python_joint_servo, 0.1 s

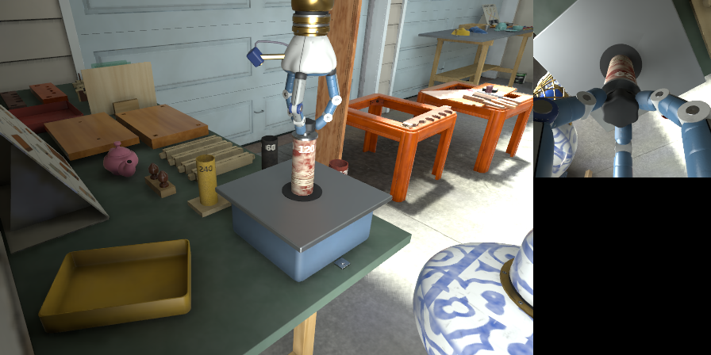R joints 11 15 29 98 -8 70 83, 476 102 143, 0 0 -100, 46 -89 0, 30, tips 0 -25 146, 18 13 146, -18 12 146. Torso joints 505. Camera 39 538 357, 69 -55 -47, -62 -78 0
arm.servo_j([0.185, 0.255, 0.513, 1.704, -0.137, 1.214, 1.456])
arm.gripper.move(0.030)
arm.move_thumb(0.000, -0.025, 0.146)
arm.move_index(0.018, 0.013, 0.146)
arm.move_middle(-0.018, 0.012, 0.146)
torso.move(0.505)

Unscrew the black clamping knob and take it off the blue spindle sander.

arm.servo_j([0.235, 0.263, 0.578, 1.699, -0.153, 1.225, 0.994])
arm.gripper.move(0.016)
arm.move_thumb(0.000, -0.012, 0.140)
arm.move_index(-0.001, 0.000, 0.135)
arm.move_middle(0.002, -0.001, 0.135)
